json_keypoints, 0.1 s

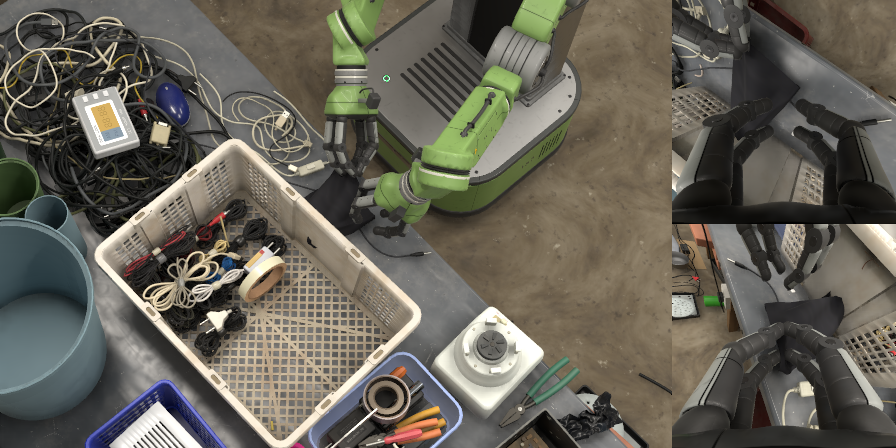R 524 161 48, 56 65 -52, 83 -37 42, 0, tips 18 -5 147, 18 5 148, -18 7 149, -18 -7 149. L 564 264 68, 25 -34 -91, -41 81 -42, 24, tips 18 20 146, 18 -20 146, -18 -20 147, -18 20 147. Camera 1145 805 1795, -28 -30 -91, -75 66 1
{"right": {"points": [457.1, 83.7, 110.7, 515.7, 165.2, 44.1, 532.2, 157.8, 52.6], "thumb": [18.3, -5.0, 147.3], "index": [18.4, 5.0, 148.4], "middle": [-18.4, 7.0, 148.7], "ring": [-18.4, -6.8, 149.0]}, "left": {"points": [533.1, 304.4, 176.4, 554.6, 282.0, 58.3, 572.8, 246.0, 76.8], "thumb": [18.5, 20.0, 146.5], "index": [18.4, -20.4, 146.3], "middle": [-18.4, -19.8, 146.9], "ring": [-18.4, 19.9, 146.9]}}

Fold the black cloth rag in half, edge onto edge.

{"right": {"thumb": [18.3, 11.4, 138.7], "index": [18.4, -20.8, 134.2], "middle": [-18.4, -19.9, 134.6], "ring": [-18.4, 20.6, 134.2]}, "left": {"points": [530.5, 303.3, 179.3, 558.0, 272.1, 64.6, 579.3, 240.4, 86.8], "thumb": [18.5, 20.5, 146.5], "index": [18.4, -20.1, 146.2], "middle": [-18.4, -19.9, 146.9], "ring": [-18.4, 20.0, 146.8]}}
